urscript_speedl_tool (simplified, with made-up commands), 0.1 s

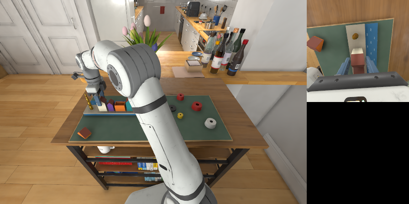R -283 460 525, 0 100 0, 0 0 100, 48. Base. Head -15 42. Camera 553, 0 67 74, 100 0 0

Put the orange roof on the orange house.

speedl(in_tool([0.001, -0.004, -0.102, 0.00, 0.00, 0.00]), a=5)
rq_move(145)
set_base([0.000, 0.000, 0.00])
set_head([0.00, 0.00])
